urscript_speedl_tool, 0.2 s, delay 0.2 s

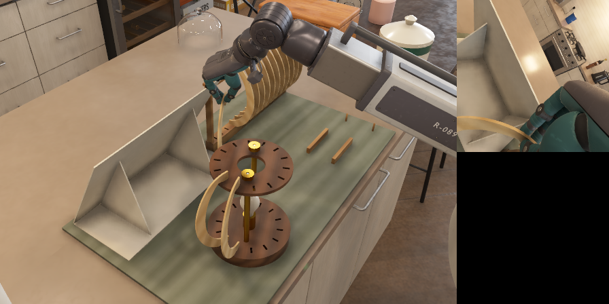R -16 555 867, 9 96 25, -97 2 26, 0, tips 15 40 121, 24 54 121, 6 55 123, -8 28 64, -17 31 56. Base. Camera 1776, 0 64 77, 100 1 0

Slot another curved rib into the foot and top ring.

speedl(in_tool([0.124, -0.001, -0.033, 0.21, 0.03, 0.59]), a=5)
rq_move(255)
set_thumb([0.000, 0.000, 0.000])
set_index([0.000, 0.000, 0.000])
set_middle([0.000, 0.000, 0.000])
set_ring([0.000, 0.000, 0.000])
set_little([0.000, 0.000, 0.000])
set_base([0.000, 0.000, 0.00])
